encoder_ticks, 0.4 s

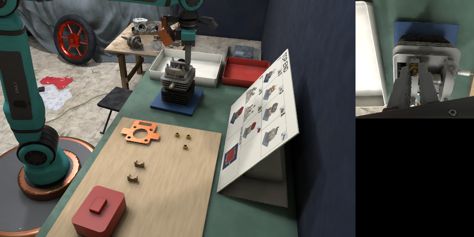R joints -7 2 97 0 80 -165, 675 71 961, 0 0 -100, -15 -99 0, 12. Camera 543 -861 1442, 8 77 -63, 100 -10 0
1973,2071,3157,2049,2961,170,12

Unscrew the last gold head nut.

1974,2071,3157,2049,2962,169,26
